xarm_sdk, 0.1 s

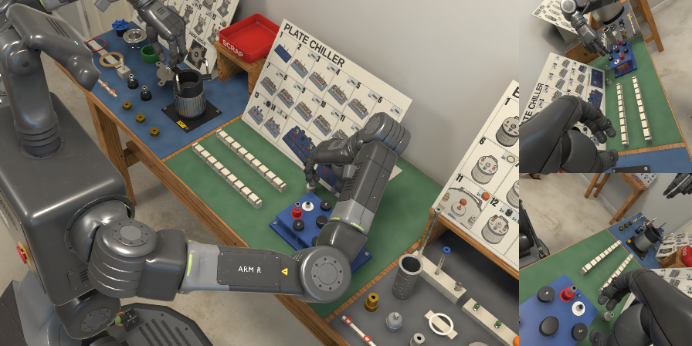R 517 -179 138, -1 0 -100, -32 95 1, 34, tips 15 22 124, 24 71 125, 6 71 125, -10 41 63, -22 40 56. L 402 265 264, 0 0 -100, -39 92 0, 14, tips 15 -32 124, 24 -61 126, 6 -61 125, -10 -40 66, -21 -39 59. Base. Camera -105 -747 1103, 41 53 -75, 79 -61 0
right.set_servo_cartesian([516.5, -178.9, 138.3, 179.5, -0.6, -161.5])
right.set_gripper_position(300)
right.move_thumb(15.2, 22.3, 123.9)
right.move_index(23.7, 71.3, 125.5)
right.move_middle(6.2, 71.0, 124.9)
right.move_ring(-9.7, 41.1, 63.2)
right.move_little(-21.8, 39.8, 56.5)
left.set_servo_cartesian([402.5, 265.1, 263.7, -179.9, -0.1, -157.1])
left.set_gripper_position(124)
left.move_thumb(14.7, -32.3, 124.2)
left.move_index(24.2, -61.1, 125.6)
left.move_middle(6.3, -61.4, 125.0)
left.move_ring(-9.6, -39.7, 66.0)
left.move_little(-21.0, -38.6, 59.2)
base.move(0.0, 0.0, 0.0)

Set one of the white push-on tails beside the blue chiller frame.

right.set_servo_cartesian([554.2, -190.6, 107.2, 179.8, 0.1, -158.5])
right.set_gripper_position(299)
right.move_thumb(14.9, 21.8, 124.2)
right.move_index(23.6, 71.4, 125.5)
right.move_middle(6.2, 71.1, 124.9)
right.move_ring(-9.7, 41.1, 65.1)
right.move_little(-21.4, 39.7, 57.7)
left.set_servo_cartesian([403.0, 265.3, 263.5, -179.9, -0.2, -157.1])
left.move_thumb(14.7, -32.4, 124.2)
left.move_index(24.1, -60.9, 125.5)
left.move_middle(6.2, -60.8, 125.0)
left.move_ring(-9.7, -39.8, 65.9)
left.move_little(-20.8, -38.6, 59.2)
